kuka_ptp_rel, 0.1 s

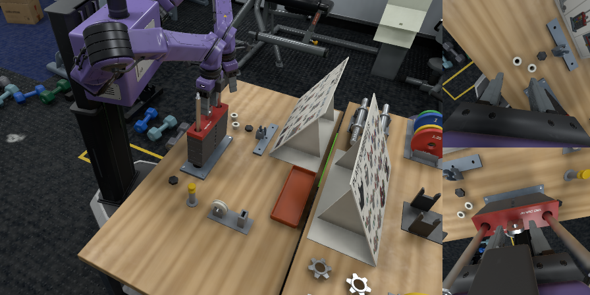R joints 144 36 48 123 -32 -80 101, 391 -127 968, 0 -1 -100, -25 -97 1, 50. L joints 135 26 50 121 -50 -72 -52, 423 101 917, 15 9 -98, 52 -86 0, 50. Torso joints 688. Base. Camera 589 -991 1631, -12 71 -69, 98 21 5

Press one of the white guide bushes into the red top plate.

R: PTP_REL {A1 0.31, A2 0.59, A3 0.72, A4 -2.23, A5 2.25, A6 -2.77, A7 -0.79}
